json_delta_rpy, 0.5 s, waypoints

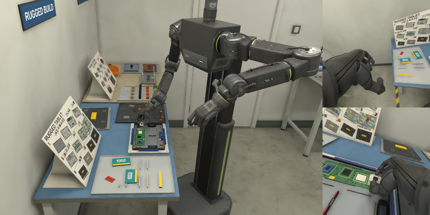R 329 -195 46, 26 34 -90, 77 -64 -1, 8, tips 14 24 91, 16 51 92, 6 38 55, -9 35 48, -18 35 44. L 399 375 367, 0 -31 -95, -100 0 0, 30, tips 13 -10 91, 13 -69 92, 5 -37 62, -8 -33 56, -18 -32 49. Base. Camera 993 1017 875, -49 -74 -46, -84 54 3

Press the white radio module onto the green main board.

{"right": {"position": {"x": 32.2, "y": 31.5, "z": -18.3}, "rotation": {"roll": 1.1, "pitch": -1.5, "yaw": 10.1}, "grip": 0.00, "thumb": {"thumb_x": 0.2, "thumb_y": 5.2, "thumb_z": -2.0}, "index": {"index_x": 0.3, "index_y": -5.3, "index_z": -2.4}, "middle": {"middle_x": 0.0, "middle_y": 0.0, "middle_z": -0.1}, "ring": {"ring_x": -0.2, "ring_y": 0.1, "ring_z": -0.1}, "little": {"little_x": 0.3, "little_y": 0.0, "little_z": -0.2}}, "left": {"position": {"x": 0.3, "y": -0.1, "z": -0.2}, "thumb": {"thumb_x": 0.7, "thumb_y": 0.0, "thumb_z": 0.3}, "middle": {"middle_x": 0.0, "middle_y": -0.2, "middle_z": -0.3}, "ring": {"ring_x": 0.0, "ring_y": 0.1, "ring_z": 0.0}, "little": {"little_x": 0.2, "little_y": 0.0, "little_z": -0.7}}, "base": {"forward": 0.1, "left": -0.1, "turn_left": 0.0}}
